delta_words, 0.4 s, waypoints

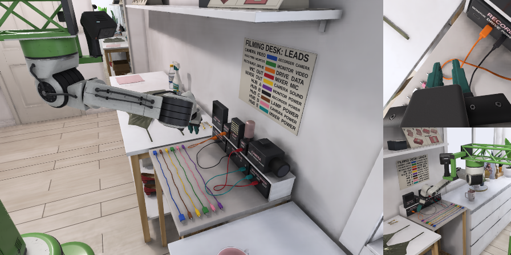R 9 590 1041, 15 91 39, 93 0 -36, 20. Base. Camera 1492, 0 48 88, 100 1 0

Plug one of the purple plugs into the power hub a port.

R left 36 down 23 near 17 ccw 26 open 1 B500500500
